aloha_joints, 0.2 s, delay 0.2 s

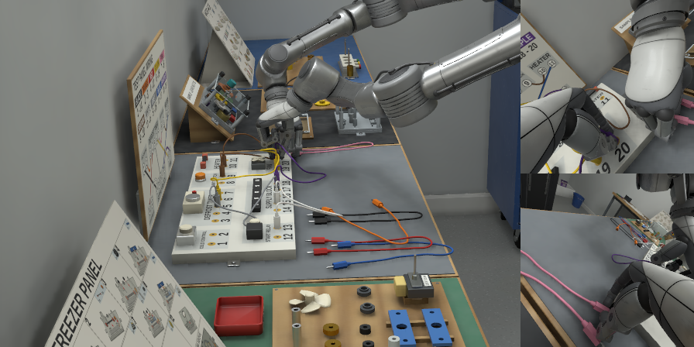R joints 61 50 -73 66 121 -68 -91, 651 -285 5, 0 -1 -100, -28 96 -1, 1, tips 17 35 122, 20 57 123, 7 47 77, -11 44 68. L joints 65 4 -76 68 27 -62 74, 693 -185 48, 2 -5 -100, -97 26 -4, 0, tips 17 -39 134, 18 -60 136, 7 -49 67, -11 -47 60. Torso joints 803. Base. Camera 665 1831 734, 3 -94 -34, -100 -2 -5
[1.135, 0.076, -1.335, 1.184, 0.473, -1.089, 1.289, 0.00, 0.017, -0.039, 0.134, 0.018, -0.060, 0.136, 0.007, -0.049, 0.067, -0.011, -0.047, 0.060, 1.066, 0.864, -1.277, 1.156, 2.120, -1.195, -1.596, 0.01, 0.017, 0.035, 0.122, 0.020, 0.057, 0.123, 0.007, 0.047, 0.077, -0.011, 0.044, 0.068, 0.803, 0.000, 0.000, 0.000]

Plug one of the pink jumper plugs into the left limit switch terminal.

[1.133, 0.078, -1.333, 1.186, 0.475, -1.092, 1.288, 0.00, 0.017, -0.042, 0.133, 0.018, -0.056, 0.135, 0.007, -0.049, 0.067, -0.012, -0.047, 0.060, 1.069, 0.873, -1.273, 1.168, 2.124, -1.199, -1.589, 0.00, 0.018, 0.040, 0.120, 0.020, 0.054, 0.121, 0.007, 0.047, 0.077, -0.011, 0.044, 0.068, 0.803, 0.000, 0.000, 0.000]
